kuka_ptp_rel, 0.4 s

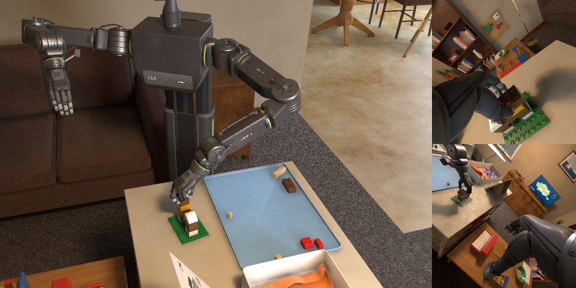R joints 116 75 -97 125 -84 64 -165, 441 -226 358, 0 0 -100, 79 61 0, 81, tips 13 -10 103, 18 89 104, 3 90 105, -11 90 102, -24 88 86. L joints 79 58 -105 106 76 -30 3, 499 181 103, 0 -2 -100, -65 76 -2, 26, tips 13 -21 104, 20 -59 105, 4 -59 105, -8 -33 52, -17 -32 46. Torso joints 769. Base. Camera 1500 554 1054, -80 -21 -57, -26 96 1

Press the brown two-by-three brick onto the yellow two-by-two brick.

R: PTP_REL {A1 -0.06, A2 -0.16, A3 -0.04, A4 -0.19, A5 -0.01, A6 -0.04, A7 -0.04}
L: PTP_REL {A1 -1.22, A2 -0.62, A3 -0.23, A4 -0.95, A5 -0.87, A6 1.09, A7 0.14}
L: GRIP(11.2)
